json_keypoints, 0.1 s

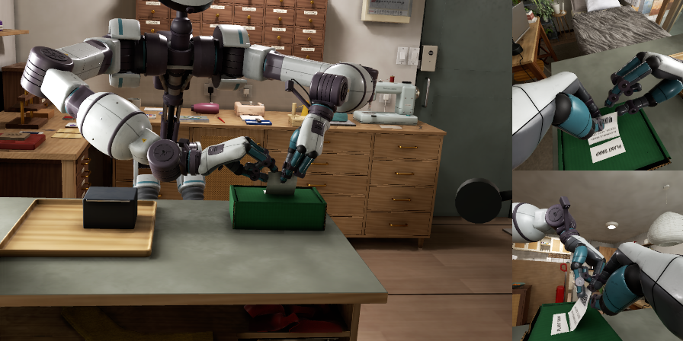R 835 113 1003, -3 85 -52, 53 46 72, 4, tips 21 41 153, 24 76 155, 9 54 93. L 827 168 992, -27 -37 -89, -96 15 23, 0, tips 22 -52 152, 25 -66 155, 9 -54 83. Base. Camera 2190 -319 1361, -93 28 -24, 27 96 6
{"right": {"points": [839.0, 10.8, 1065.8, 828.8, 107.9, 994.9, 841.3, 118.7, 1011.8], "thumb": [21.3, 40.8, 153.4], "index": [23.6, 75.7, 155.2], "middle": [8.6, 54.0, 92.7]}, "left": {"points": [859.2, 212.8, 1098.6, 817.4, 169.8, 994.1, 836.7, 166.8, 989.6], "thumb": [22.0, -51.6, 152.4], "index": [25.2, -65.6, 154.6], "middle": [8.5, -54.3, 82.6]}, "base": [0.0, 0.0, 0.000]}

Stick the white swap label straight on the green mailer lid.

{"right": {"points": [830.7, -0.5, 1069.8, 823.7, 94.5, 996.0, 837.9, 104.8, 1011.6], "thumb": [21.4, 41.0, 152.8], "index": [23.2, 75.9, 155.2], "middle": [8.6, 53.9, 92.6]}, "left": {"points": [859.0, 212.4, 1098.7, 817.2, 169.6, 994.3, 836.4, 166.5, 989.7], "thumb": [25.9, -82.2, 137.5], "index": [31.9, -33.7, 137.6], "middle": [8.5, -54.3, 79.9]}, "base": [0.0, -0.1, 0.000]}
